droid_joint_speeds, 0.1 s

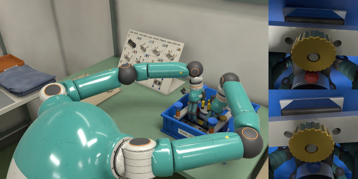R joints 100 66 -58 86 98 -91 -136, 582 -213 39, 0 20 -98, -100 1 0, 49, tips 0 -33 145, 12 33 146, -12 33 146. L joints 122 13 -71 43 -84 86 55, 584 -143 39, -1 -19 -98, 100 -2 0, 49, tips 0 32 145, 12 -34 147, -12 -34 146. Torso joints 380. Camera -286 -602 774, 60 61 -52, 69 -72 -4

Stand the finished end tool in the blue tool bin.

[0.00, 0.00, 0.00, 0.01, 0.00, 0.00, 0.01, 0.72, 0.000, 0.000, 0.000, 0.000, 0.000, 0.000, 0.000, 0.000, 0.000, 0.00, 0.01, 0.00, 0.02, 0.00, 0.00, 0.01, 0.73, 0.000, 0.000, 0.000, 0.000, 0.000, 0.000, 0.000, 0.000, 0.000, 0.001]
